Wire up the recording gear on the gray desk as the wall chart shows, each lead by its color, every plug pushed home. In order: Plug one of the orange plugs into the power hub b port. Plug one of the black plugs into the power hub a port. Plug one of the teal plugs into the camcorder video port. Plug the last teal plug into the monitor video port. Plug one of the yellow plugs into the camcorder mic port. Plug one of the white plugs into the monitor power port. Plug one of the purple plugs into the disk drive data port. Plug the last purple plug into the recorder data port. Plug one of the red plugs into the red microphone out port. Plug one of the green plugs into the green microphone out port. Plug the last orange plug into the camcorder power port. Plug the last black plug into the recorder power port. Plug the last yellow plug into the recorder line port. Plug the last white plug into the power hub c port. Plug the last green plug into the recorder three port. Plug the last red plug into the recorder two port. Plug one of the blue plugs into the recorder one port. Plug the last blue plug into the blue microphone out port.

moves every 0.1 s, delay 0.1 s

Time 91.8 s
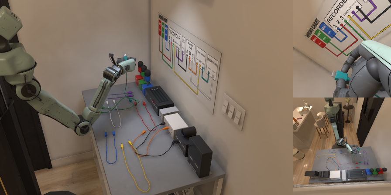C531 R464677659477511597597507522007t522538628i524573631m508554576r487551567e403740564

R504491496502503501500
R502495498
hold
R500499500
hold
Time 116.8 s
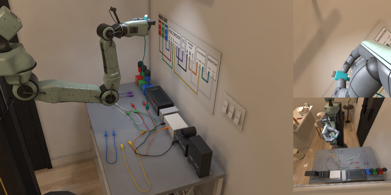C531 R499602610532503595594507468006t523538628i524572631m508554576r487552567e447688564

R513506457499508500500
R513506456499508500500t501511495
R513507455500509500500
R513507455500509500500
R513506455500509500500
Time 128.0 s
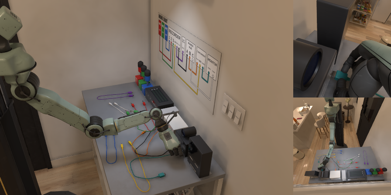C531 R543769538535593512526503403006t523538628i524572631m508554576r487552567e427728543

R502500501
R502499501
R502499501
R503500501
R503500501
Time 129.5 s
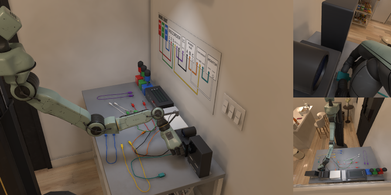C531 R546769538535593512526503403006t520539627i524573631m508554576r487552567e430725544

R506500503
R504500502
R505500502
R506501503
hold
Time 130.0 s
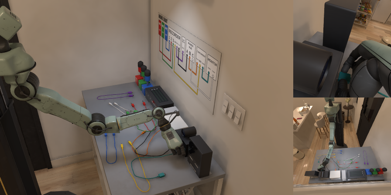C531 R547769539535593512526503403006t519539627i524573631m508554576r487552567e431724544

R505500503
R504500502
hold
Rt506510496i502488494
hold
Rt506517493i503482490m500500501r500500501
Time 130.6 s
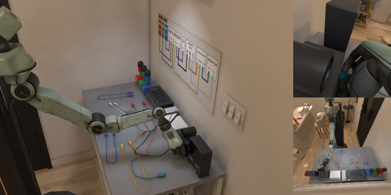C531 R547769539535593512526503403006t519538627i524573631m508554576r487552567e431723545

Rt506519491i504480489
hold
Rt506520491
Rm500500499
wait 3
R504501503
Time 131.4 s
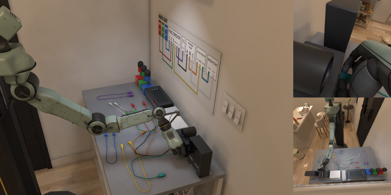C531 R547769539535593512526503403006t520538628i524573631m508554576r487552568e431723545

R505501503
R506500503
hold
R506500503
R506500503
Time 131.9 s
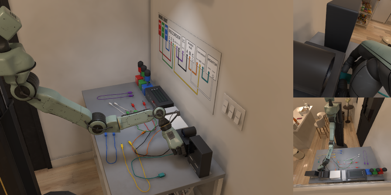C531 R548769539535593512526503403006t520539628i524573631m508554575r487552568e432723545

R507500504
hold
R507500504t504519491i504480488r500500499
hold
R508501504
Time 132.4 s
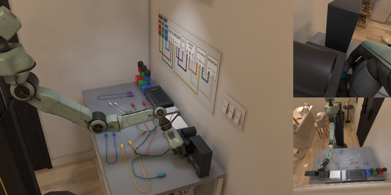C531 R548769539535593512525503403006t520539628i524573631m508554575r487552567e432722545

hold
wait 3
R507500504
R505500503
R503500503
R501500502
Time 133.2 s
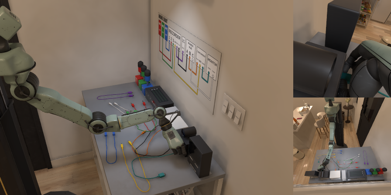C531 R548769539535593512525503403006t520539628i524573631m508554575r487552567e432722545

R500500502
R499500501
R499500501
hold
hold
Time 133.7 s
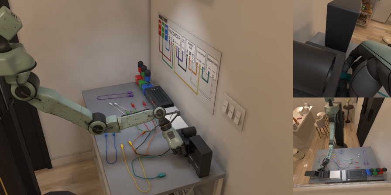C531 R548769539535593512526503403006t521539628i525573631m508554575r487552567e431723545

hold
hold
R498500500
hold
R497501499
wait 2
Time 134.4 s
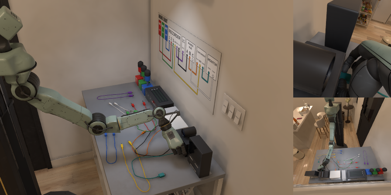C531 R548769539535593512526503404006t521539628i525573631m508554575r487552567e431723545

R498500500
hold
hold
R500499500
hold
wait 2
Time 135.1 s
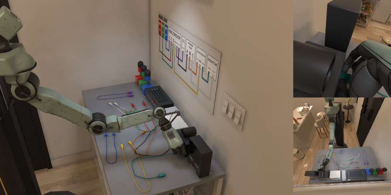C531 R548769539535593512526503403006t521539628i525573631m508554575r487552567e431723545

Rt502512495i502487494
Rt500502499i500498499
Rt500499500i500501500
R499500500
Rt500499500i500501500
Rt500499500
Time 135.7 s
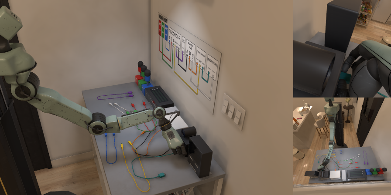C531 R548769539535593512526503403008t521537628i525574632m508554575r487552567e431723545

Rt500495501i499504499
Rt501492501i499508499m500499506r500498505
Rt501495500i498507499m500499507r500498506
Rt501499500i499503500m500500507r500499506
Rm500500507r500499507
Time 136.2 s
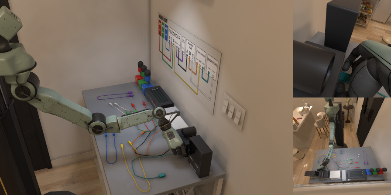C531 R548769539535593512526503403018t521530629i523581631m508553580r487550571e431723545

Ri500499500m500500506r500499506
Rm500499505r500499505
hold
hold
R498496499
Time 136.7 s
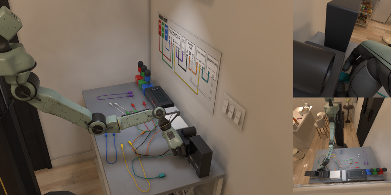C531 R548769539535593512526503403017t522531629i523581631m508552589r487549579e431723545

R495492498
R492485496
R489480494
R486483488500499500500
R482490481499498501500
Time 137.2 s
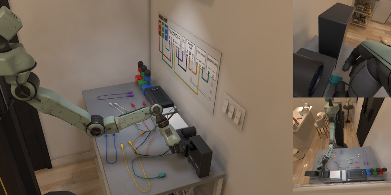C531 R543761537535593512526503404017t522531629i523581631m508552589r487549579e429726544

R481496475498497501500
R481501471498497500500
R480503469499497500500
R480503470499496500500
R480503470498496500500
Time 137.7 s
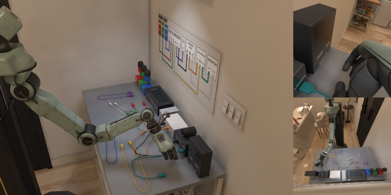C531 R532760522534593512532500405017t522531629i523581631m508552589r487549579e419736536

R479504470498497501500
R479504470498497501500
R480504470499497500500
R481506472499497500500
R483510476498497500500
